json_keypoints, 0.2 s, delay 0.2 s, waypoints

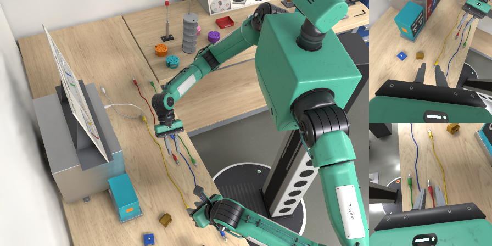R 466 -16 48, -13 64 -76, 98 20 0, 25. L 447 306 177, 34 -52 -78, -84 -54 -1, 25. Base. Camera 611 824 1327, -13 -60 -79, -99 17 4
{"right": {"points": [481.5, -92.3, 139.7, 444.5, -20.5, 48.3, 488.2, -11.5, 48.5]}, "left": {"points": [406.2, 367.4, 271.2, 428.6, 293.3, 176.8, 466.4, 317.7, 177.4]}, "base": [0.0, 0.0, 0.000]}

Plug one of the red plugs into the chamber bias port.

{"right": {"points": [485.0, -89.7, 133.7, 443.6, -20.3, 42.2, 486.7, -8.8, 42.3]}, "left": {"points": [406.0, 366.9, 271.4, 428.4, 292.8, 177.0, 466.2, 317.2, 177.6]}, "base": [-0.2, 0.3, 0.000]}
